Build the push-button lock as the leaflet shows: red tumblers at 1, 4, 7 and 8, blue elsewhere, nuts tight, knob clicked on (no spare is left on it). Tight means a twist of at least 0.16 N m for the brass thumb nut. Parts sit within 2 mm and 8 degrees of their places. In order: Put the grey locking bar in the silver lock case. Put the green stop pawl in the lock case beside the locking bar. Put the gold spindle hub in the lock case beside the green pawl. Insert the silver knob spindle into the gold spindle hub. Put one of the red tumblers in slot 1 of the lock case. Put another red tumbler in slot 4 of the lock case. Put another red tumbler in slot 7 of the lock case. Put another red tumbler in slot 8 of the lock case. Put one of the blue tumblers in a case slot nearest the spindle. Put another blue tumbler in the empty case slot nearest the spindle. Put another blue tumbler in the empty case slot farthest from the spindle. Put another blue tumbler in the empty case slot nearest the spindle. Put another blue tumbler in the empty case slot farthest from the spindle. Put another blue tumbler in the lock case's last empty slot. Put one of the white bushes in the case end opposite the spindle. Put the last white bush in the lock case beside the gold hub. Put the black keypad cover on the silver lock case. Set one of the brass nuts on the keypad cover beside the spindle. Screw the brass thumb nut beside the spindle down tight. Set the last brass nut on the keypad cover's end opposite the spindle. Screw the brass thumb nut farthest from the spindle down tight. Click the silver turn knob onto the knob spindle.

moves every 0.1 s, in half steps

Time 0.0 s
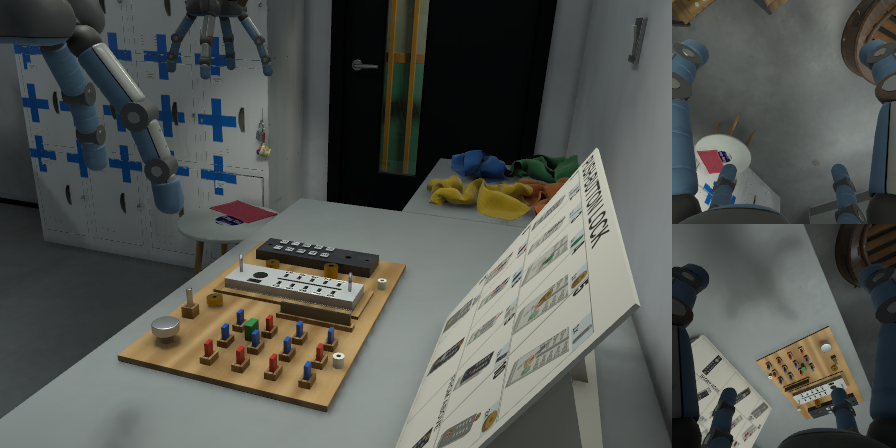C520 R443538358500600500506500600196t500390679i609500679m500609679r391500679e370510296 L435534584500600500494500400195t500610679i610500679m500390679r390500679e434474481

R498498502 L498500502
Ri503500499r497500499
Ri513500494r487500494
Ri523500489r477500489
Ri526500486r474500486
Ri521500486r479500486
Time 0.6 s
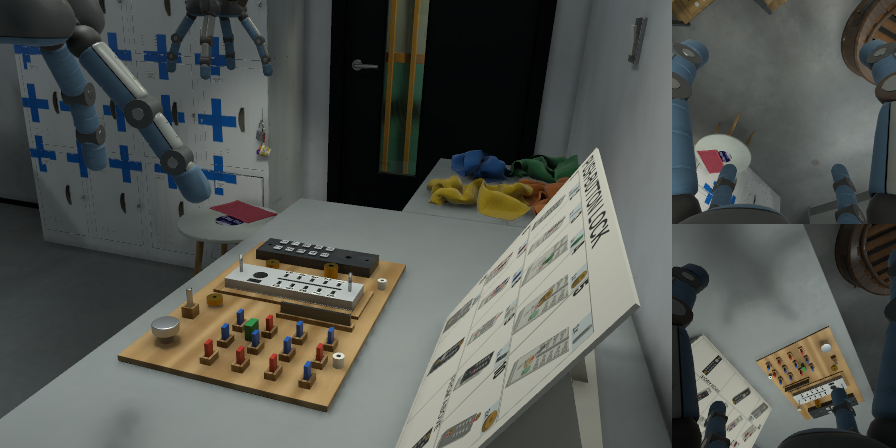C520 R443538358500600500506500600196t500390679i636500666m500609679r364500666e370510296 L435534584500600500494500400195t500610679i610500679m500390679r390500679e434474481

Ri514500489r486500489
Ri505500495r495500495
Ri508500493r492500493
Ri506500495r494500495
R504502511t500506500m500494500e508488501
R514510523500502500500t500512500m500489500e516470503
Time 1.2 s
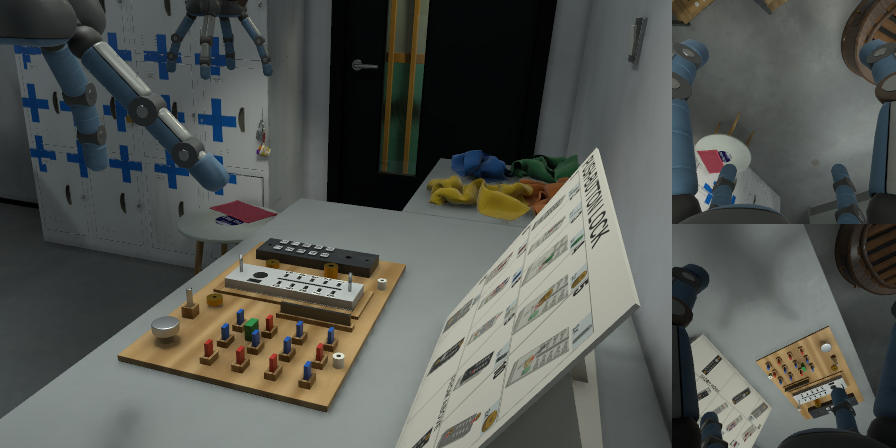C520 R443538359500600500506500600196t500392679i645500658m500608679r355500658e371509296 L435534584500600500494500400195t500610679i610500679m500390679r390500679e434474481

R529522542500504500500t500512500m500489500e529446507
R544532561500506500500t500509500m500489500e546426517
R554540573500506498500t500506500m500489500e554416524
R559542578500508498500t500504500m500489500e564442536
R560542580500510498500t500505500m500489500e576488551 Le500504498
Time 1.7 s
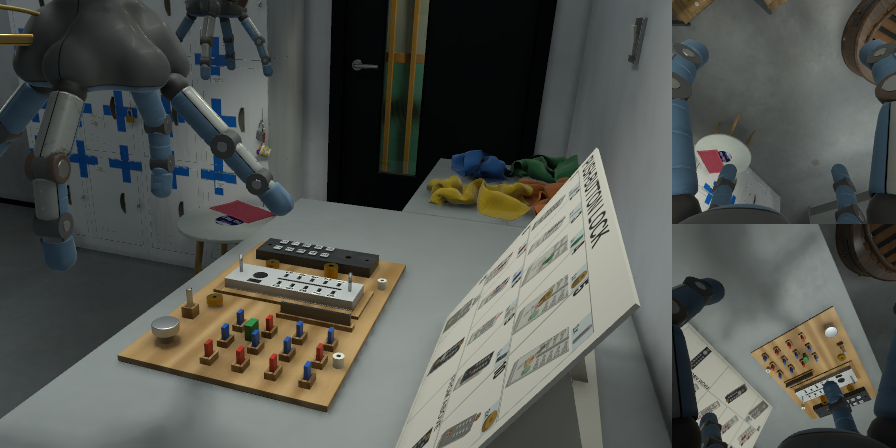C520 R456548374499600499512501599162t500407679i646500658m500589679r354500658e383491302 L435534584500600500494500400195t500610679i610500679m500390679r390500679e434475481

R560544580500510498500t500507500m500489500e575516557
R560546580501510496500t500508500m500489500e574524563
R558546580501510496500t500508500m500489500e573528568
R560546582500510498500t500508500m500489500e570526572
R560544582500510498500t500508500m500489500e565526575
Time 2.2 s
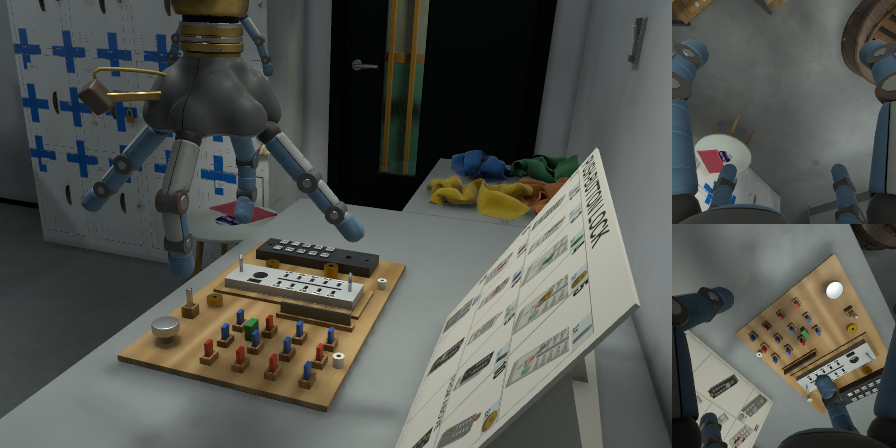C520 R473561395499600499522501598134t500419679i646500658m500572679r354500658e403496319 L435534584500600500494500400195t500610679i610500679m500390679r390500679e434475481

R560546580501510496500t500508500m500488500e559528576
R560546580501510496500t500508500m500488500e558524582
R559546578500508498500t500508500m500488500
R555544575500506498500t500511500m500487500 L498498502
R545536563501506496500t500512500m500487500
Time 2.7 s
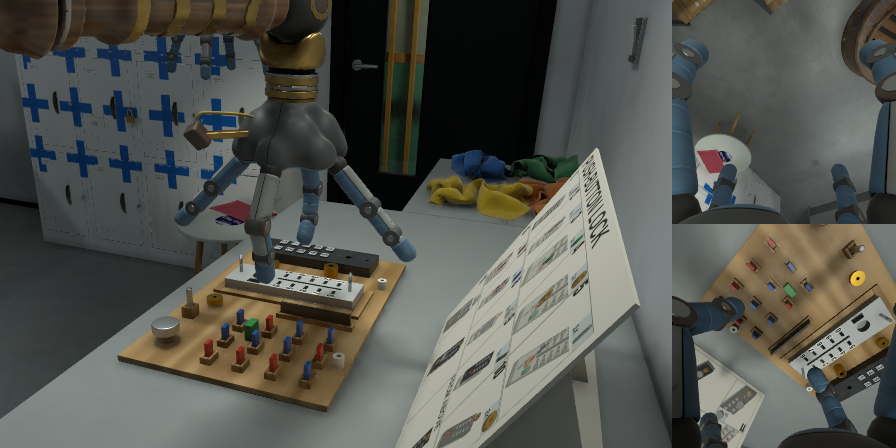C520 R490573416498600499530501595102t500433679i646500658m500554679r354500658e419502341 L435534584500600500494500400195t500610679i610500679m500390679r390500679e434474481

R530524544t500512500m500487500
R516512525501502496500t500513500m500487500
Rt500513499m500487499
Rt500513499m500486499
Rt500513500m500487500
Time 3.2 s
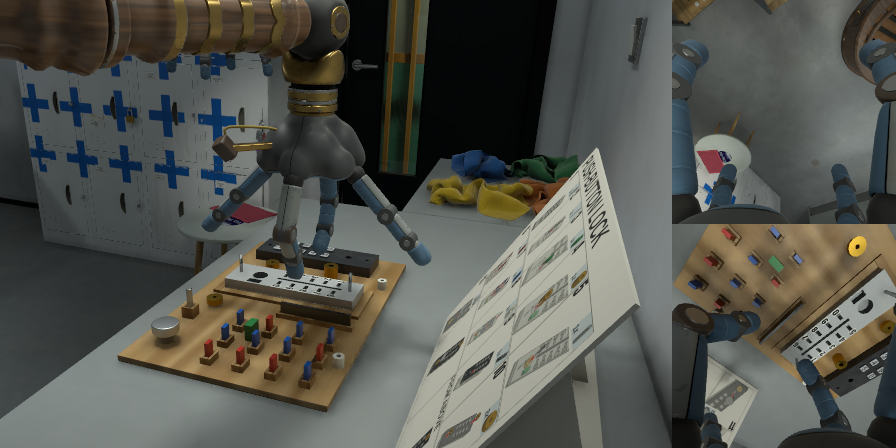C520 R495577423500600499532501595061t500454679i646500658m500534679r354500658e422504348 L435534584500600500494500400195t500610679i610500679m500390679r390500679e434474481

Rt500511500m500488500
Rt500512500m500487500
Rt500512500m500488499
Rt500512500m500494499
R496496501t500512500m500496499
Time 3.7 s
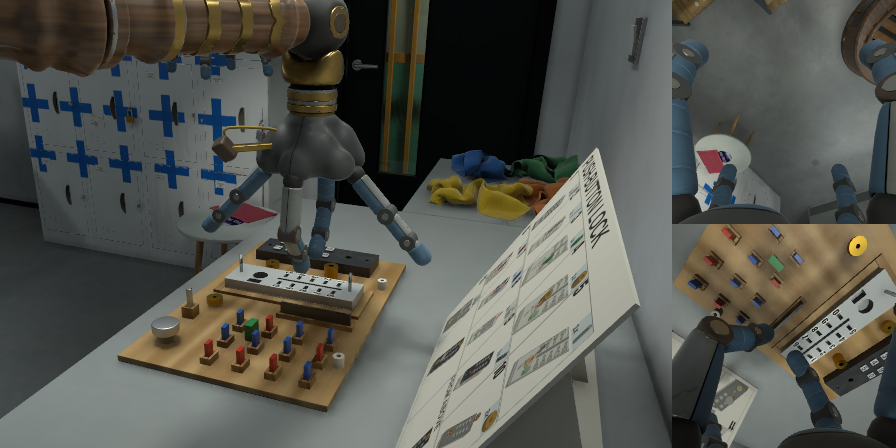C520 R495577423500600499532500595025t500473679i646500658m500517679r354500658e422504348 L435534584500600500494500400195t500610679i610500679m500390679r390500679e434474481

Rt500512500m500498500
R498498500t500505497i499500501m500490496r501500501
Rt500502500i500500499m500499500r500500499
R498500500502500502500t500503499i499500500m500497498r501500500
R498504498503500507500t500510496i497500502m500490494r503500502
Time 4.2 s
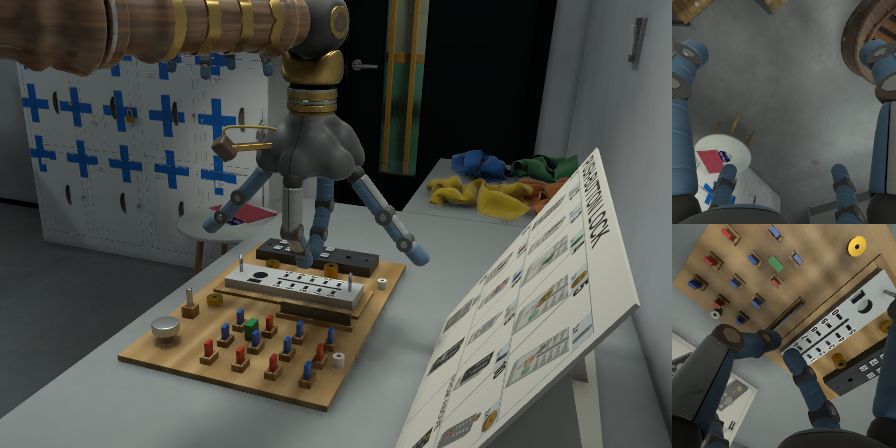C520 R495577423500600500532500595010t500483678i643500660m500513677r357500660e422504348 L435534584500600500494500400195t500610679i610500679m500390679r390500679e434474481

R501514494504500509500t500501501i503500497m500503502r497500497e507504516
R501542496503500507500t500499500i505500496m500501500r495500496
R500564498t500501499i503500498m500498499r497500498
R496562499t500499501i505500496m500504502r495500496
R498540500t500498502i504500496r496500496
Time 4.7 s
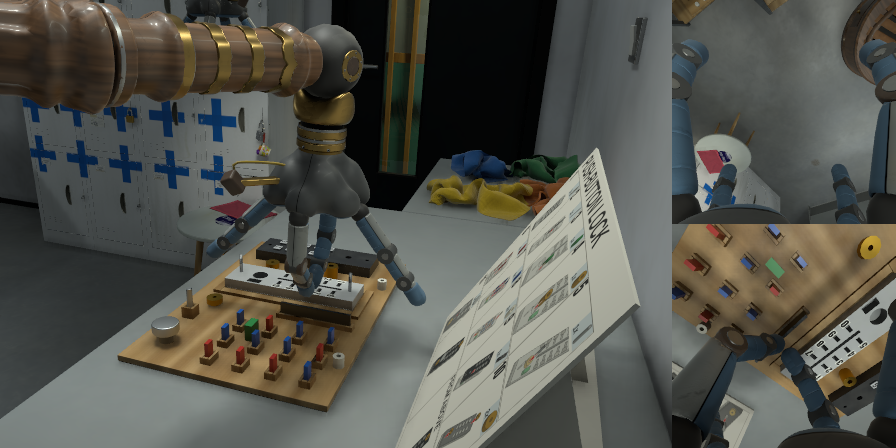C520 R495589422494600502532500595002t500488677i643500661m500509676r357500661e422510350 L435534584500600500494500400195t500610679i610500679m500390679r390500679e434474481

R498516500
R496504499i503500497r497500497
Ri505500496r495500496
hold
R498500500i502500498r498500498
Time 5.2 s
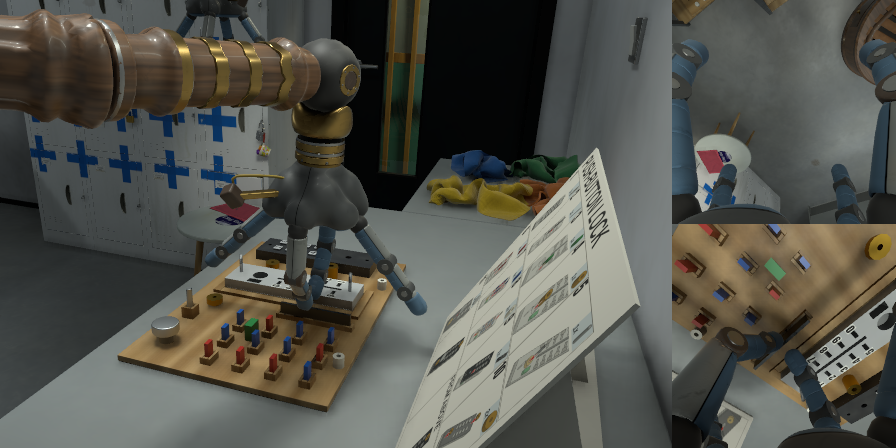C520 R495592422495600502532500595010t500485679i646500658m500515679r354500658e421512350 L435534584500600500494500400195t500610679i610500679m500390679r390500679e434474481

R498510502
R498518502
R498518502
R498514502
R498508500
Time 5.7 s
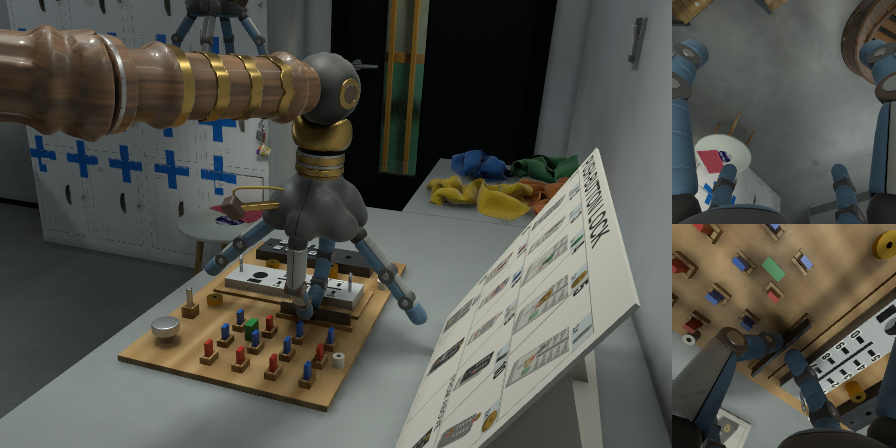C520 R495596422495600502532500595010t500485679i646500657m500515679r354500657e421514351 L435534584500600500494500400195t500610679i610500679m500390679r390500679e434474481

R498502500
hold
hold
Rt500503500m500497500
Rt500505500m500496500
Rt500505500m500495500
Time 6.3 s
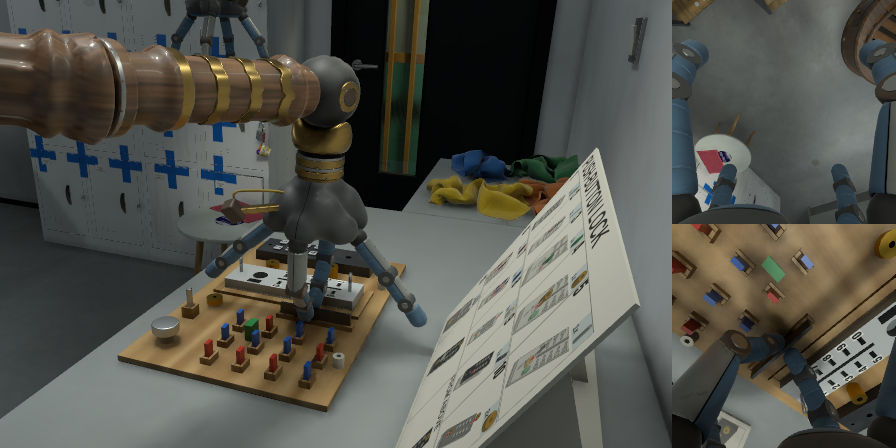C520 R495596422495600502532500595004t500488679i646500657m500512679r354500657e421515351 L435534584500600500494500400195t500610679i610500679m500390679r390500679e434474481

Rt500505500m500495500
Rt500505500m500495500
Rt500502498i498500501m500496497r502500501
R498494500i495500505r505500505
R498482502i493500506r507500506e507486507
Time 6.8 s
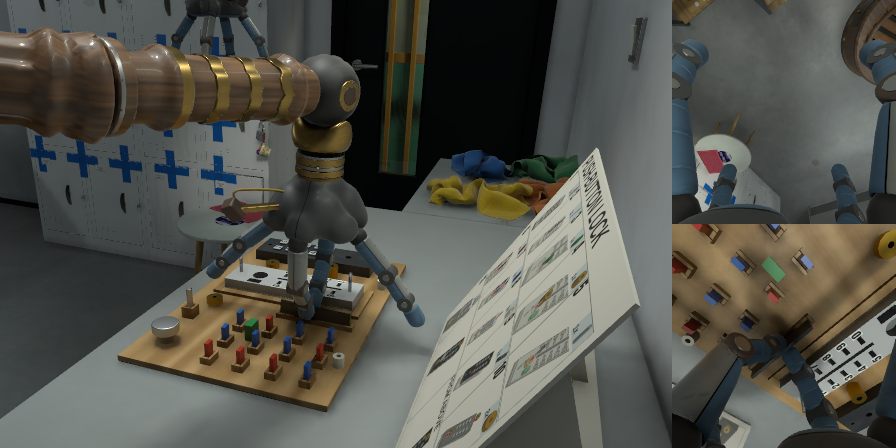C520 R495596422495600502532500595001t500490679i643500660m500510679r357500660e421514351 L435534584500600500494500400195t500610679i610500679m500390679r390500679e434474481

R496466509i494500505m500497498r506500505
R490462541i495500504r505500504
R487470571i496500503r504500503
R485482583e524496559
R486494573e520496555
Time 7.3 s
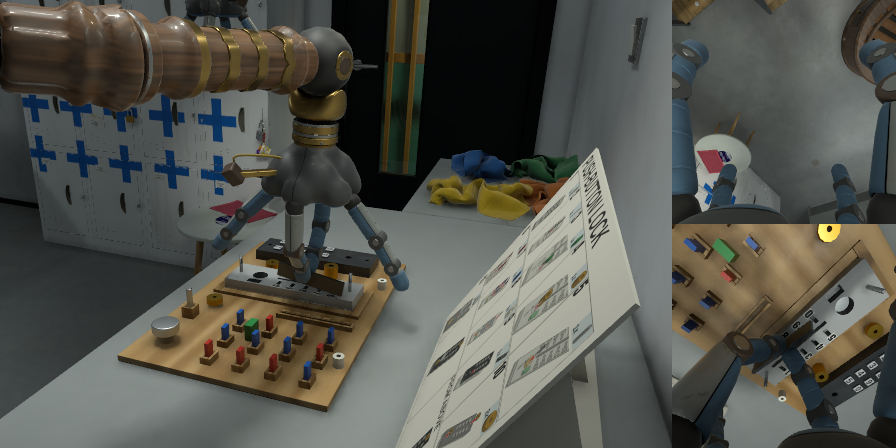C520 R493589437495600502532500595001t500490678i636500666m500510678r364500666e425511358 L435534584500600500494500400195t500610679i610500679m500390679r390500679e434474481

R489506547i498500501r502500501
R494510519
R497506504
hold
hold
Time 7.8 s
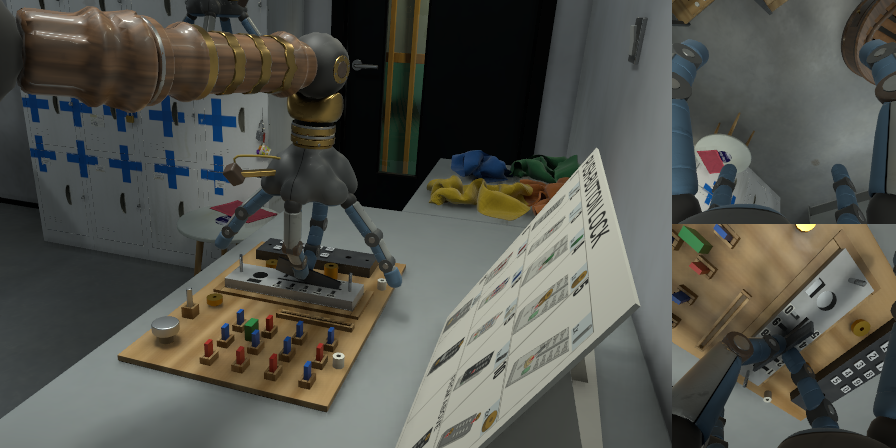C520 R492591442495600502532500595001t500490678i634500667m500510678r366500667e426511363 L435534584500600500494500400195t500610679i610500679m500390679r390500679e434474481

hold
Rt500503499i499500501m500496498r501500501
R498496500t500504498i497500502m500495497r503500502
R498486498i495500503r505500503
R496480497i495500503r505500503
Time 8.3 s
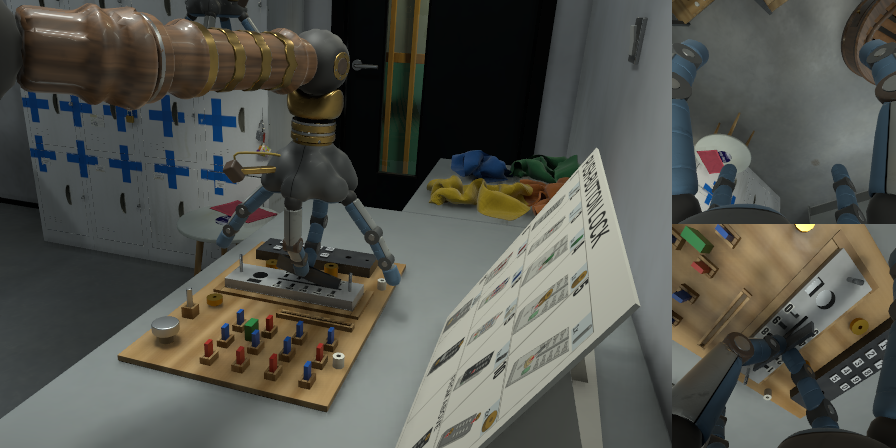C520 R492589442495600502532500595000t500490678i631500669m500510678r369500669e426511362 L435534584500600500494500400195t500610679i610500679m500390679r390500679e434474481

R497492495i496500503r504500503
R495510493i497500502r503500502
R497516495
R498512498
R498506500
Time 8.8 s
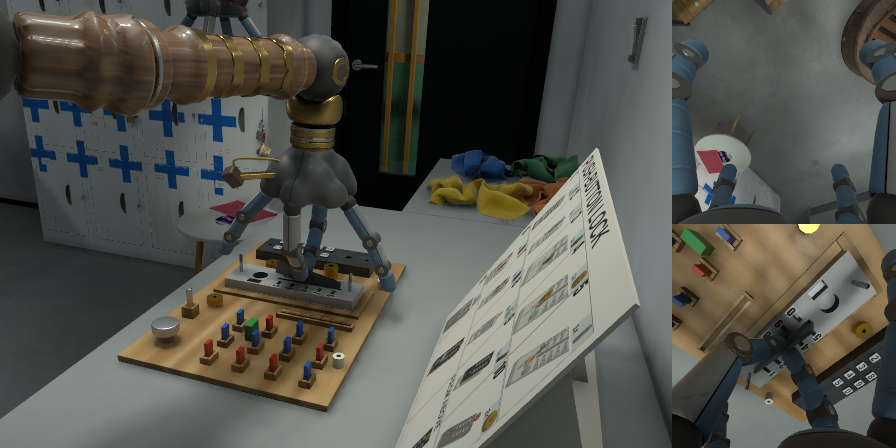C520 R492591441495600502532500595000t500490678i627500671m500510678r373500671e426512362 L435534584500600500494500400195t500610679i610500679m500390679r390500679e434474481

hold
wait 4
R496496497
hold
R498498498
hold
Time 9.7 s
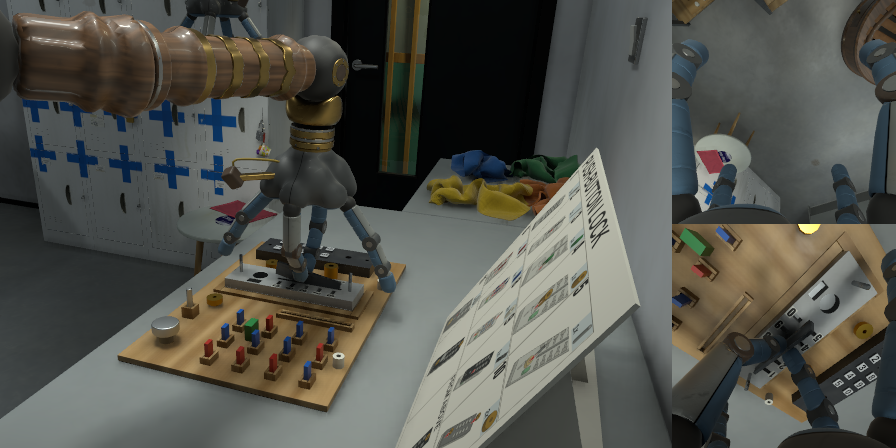C520 R492591441495600502532500595001t500491678i627500671m500511678r373500671e426512362 L435534584500600500494500400195t500610679i610500679m500390679r390500679e434474481

hold
R498494500t500504498i499500501m500493497r501500501
R499490504t500505498i496500502m500492496r504500502
R499486504t500505497i493500503r507500503
R498484502i494500503m500492496r506500503
R498482500i494500503r506500503
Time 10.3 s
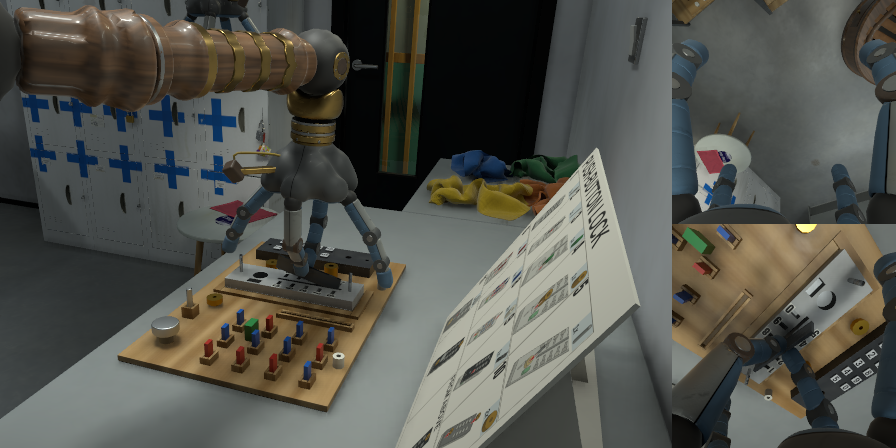C520 R492589441495600502532500595000t500491678i621500674m500510678r379500674e426511362 L435534584500600500494500400195t500610679i610500679m500390679r390500679e434474481

R498484500
R498490500
hold
Ri498500501m500492495r502500501
hold
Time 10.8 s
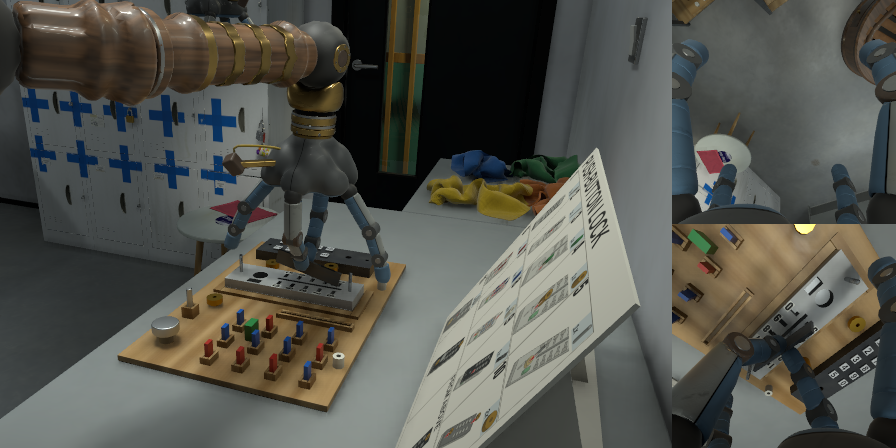C520 R492587441495600502532500595000t500491678i617500676m500510678r383500676e426510362 L435534584500600500494500400195t500610679i610500679m500390679r390500679e434474481

hold
R505498497t500504498i502500499m500494497r498500499
R511498494i505500498m500495498r495500498
Rt500503499i507500496m500496498r492500496
R500498498i508500496r492500496
